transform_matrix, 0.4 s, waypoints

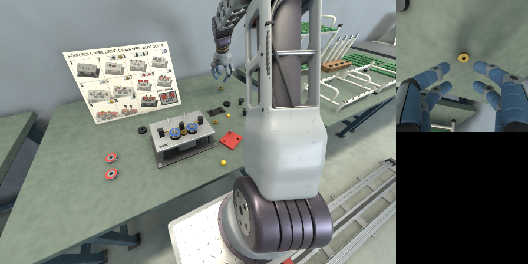R 945 -278 91, 14 -24 -96, 88 47 1, 36, tips 18 -26 147, 18 26 146, -18 26 146, -18 -26 147. Base. Head -24 48. Camera 316 158 443, 61 -27 -74, -41 -91 0
matrix: -0.449 0.882 0.141 0.945 0.850 0.471 -0.237 -0.278 -0.276 0.013 -0.961 0.091; gripper: 0.036; thumb: 0.018 -0.026 0.147; index: 0.018 0.026 0.146; middle: -0.018 0.026 0.146; ring: -0.018 -0.026 0.147
base: 0.000 0.000 0.000
head: -0.420 0.836

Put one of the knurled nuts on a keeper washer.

matrix: -0.478 0.865 0.154 0.964 0.830 0.502 -0.243 -0.299 -0.287 0.011 -0.958 0.065
base: 0.000 0.000 -0.001
head: -0.423 0.836
